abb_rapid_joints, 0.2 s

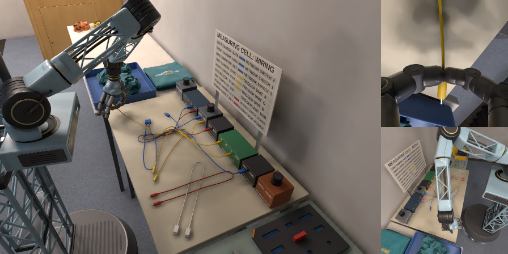R joints -21 64 53 115 -67 49 -105, 302 492 44, -9 -8 -99, -75 -65 12, 0, tips 0 -13 158, 30 95 176, 0 8 160, -30 95 176. Torso joints 606. Base. Camera 413 -843 909, 19 76 -62, 97 -23 1
MoveAbsJ [-21.3,63.6,52.8,115.1,-67.1,48.6,-105.4], vmax, fine, tool0;
g_MoveTo 0.0;
Set_thumb [0.0,-12.7,158.2];
Set_index [30.3,95.1,176.4];
Set_middle [0.0,7.6,160.5];
Set_ring [-30.3,94.7,176.0];
Set_torso [606.2];
Set_base [0.0,0.0,0.0];

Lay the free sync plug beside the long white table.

MoveAbsJ [-21.8,65.7,50.9,113.4,-68.1,47.9,-106.1], vmax, fine, tool0;
Set_thumb [0.0,-5.7,154.2];
Set_index [30.3,95.0,176.5];
Set_middle [0.0,-4.2,153.4];
Set_ring [-30.3,94.3,176.1];
